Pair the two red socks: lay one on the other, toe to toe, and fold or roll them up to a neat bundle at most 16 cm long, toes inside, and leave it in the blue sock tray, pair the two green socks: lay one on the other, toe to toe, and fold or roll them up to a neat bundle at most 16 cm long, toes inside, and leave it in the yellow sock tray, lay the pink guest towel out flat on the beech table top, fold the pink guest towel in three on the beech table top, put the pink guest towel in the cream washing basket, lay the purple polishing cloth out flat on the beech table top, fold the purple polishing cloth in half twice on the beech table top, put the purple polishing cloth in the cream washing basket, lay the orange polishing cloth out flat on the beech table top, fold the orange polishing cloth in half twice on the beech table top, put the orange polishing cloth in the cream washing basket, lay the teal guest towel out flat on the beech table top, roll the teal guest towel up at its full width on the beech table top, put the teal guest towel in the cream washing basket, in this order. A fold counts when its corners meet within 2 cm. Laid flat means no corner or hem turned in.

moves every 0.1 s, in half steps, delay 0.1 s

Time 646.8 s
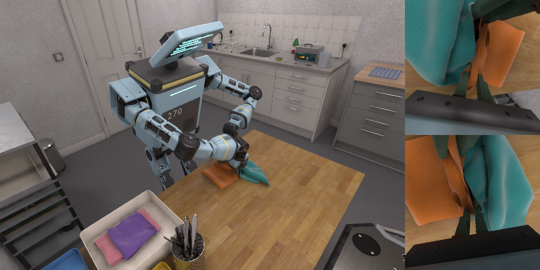C532 R543716484501599515575489566007e478637442 L521715505478595479430470436024e576638577

R500500500500500500506 L506500522526500471500
R504500505 L508500523525500473500
R508496507 L508498526525500473500e494504446
R506486506 L511496525524500475500
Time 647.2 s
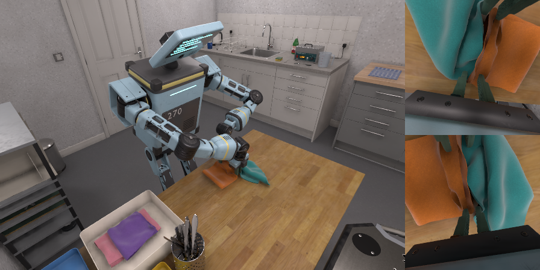C532 R543716484501599515575489566016e478637443 L523715510498600498426497433024e575641567

R503474499 L515496522520500477505
R502470497 L516498521513500485500
R501466491500500500507 L515496518509500492497
R493454473499500497500 L511486513
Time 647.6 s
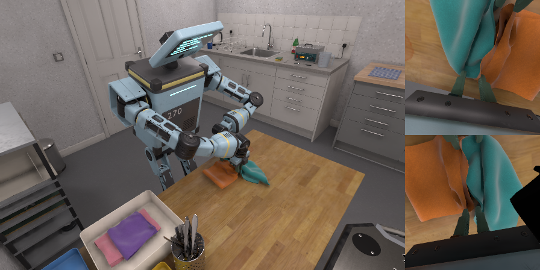C532 R544712484501599515575489566016e479635442 L526714514512599510427515433029e574641559

R485442454498500496504e480460442 L507474508501500498504
R485448454497500494500 L502460504495500504500
R487462467498500496504 L498450503493500508504
R488470472499500497500 L497446505492500509500
